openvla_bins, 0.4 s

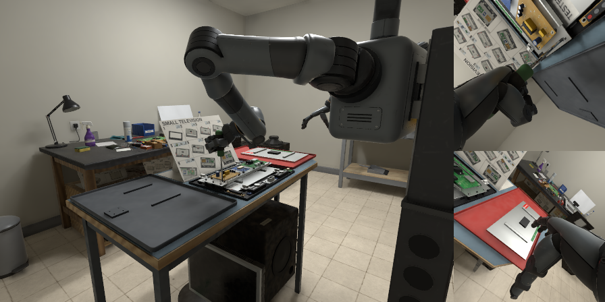R 505 -123 1380, 1 98 22, -83 -11 54, 96, tips 17 -26 116, 31 121 114, 6 122 115, -20 122 111. L -91 -5 920, -91 35 -23, 16 -23 -96, 0, tips 23 -36 94, 25 -44 67, 6 -39 65, -13 -37 59. Base. Camera 370, -1 -98 -22

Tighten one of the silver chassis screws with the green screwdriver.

128 128 128 128 128 128 255 128 128 128 128 128 128 128 128 128 128 128 128 133 130 114 127 71 115 0 128 128 128 128 128 128 128 128 128 128 128 128 128 128 128
